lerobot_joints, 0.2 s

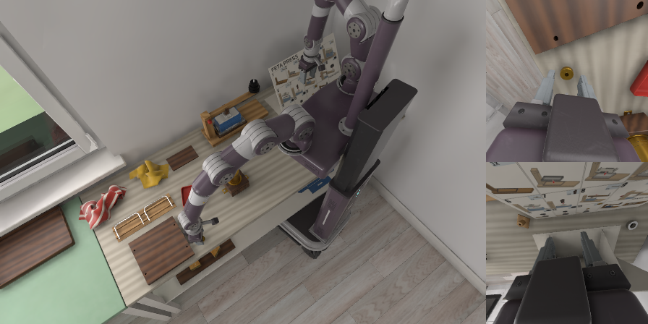R joints 8 10 39 123 1 8 -1, 302 -221 231, 0 0 -100, -13 -99 0, 52. L joints 77 74 20 55 0 31 -28, 168 655 43, 0 0 -100, 75 -66 0, 47. Torso joints 840. Base. Camera -304 738 1345, 39 -32 -86, -71 -70 -7
{"right_j1.pos": 8.0, "right_j2.pos": 10.3, "right_j3.pos": 38.6, "right_j4.pos": 123.1, "right_j5.pos": 0.8, "right_j6.pos": 7.7, "right_j7.pos": -1.1, "right_grip.pos": 55, "left_j1.pos": 76.9, "left_j2.pos": 74.1, "left_j3.pos": 20.0, "left_j4.pos": 54.9, "left_j5.pos": -0.4, "left_j6.pos": 31.1, "left_j7.pos": -27.8, "left_grip.pos": 50, "t1.pos": 840.1, "forward.pos": 0.0, "left.pos": 0.0, "turn_left.pos": 0.0}

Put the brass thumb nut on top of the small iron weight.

{"right_j1.pos": 7.9, "right_j2.pos": 10.3, "right_j3.pos": 38.6, "right_j4.pos": 123.2, "right_j5.pos": 0.7, "right_j6.pos": 7.7, "right_j7.pos": -1.0, "right_grip.pos": 55, "left_j1.pos": 76.9, "left_j2.pos": 76.6, "left_j3.pos": 19.5, "left_j4.pos": 53.0, "left_j5.pos": -0.4, "left_j6.pos": 31.0, "left_j7.pos": -27.8, "left_grip.pos": 50, "t1.pos": 840.1, "forward.pos": -0.1, "left.pos": 0.0, "turn_left.pos": 0.0}
